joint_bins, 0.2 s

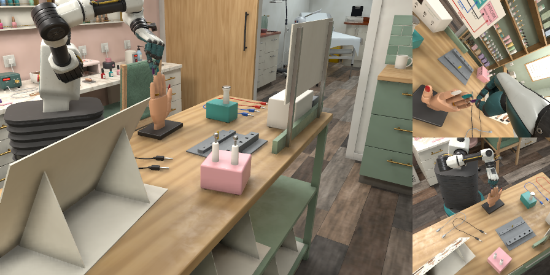R joints 29 128 107 -95 93 -121, 348 -485 268, -17 -26 -95, 57 -81 12, 0, tips 15 39 123, 17 52 125, 7 45 63, -10 43 56, -22 42 51. Torso joints 203. Base. Camera 32 -1746 503, 36 85 -38, 92 -39 1

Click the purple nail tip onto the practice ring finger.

127 125 128 125 128 129 0 128 128 128 128 128 128 128 128 128 128 128 128 128 128 128 128 128 128 128
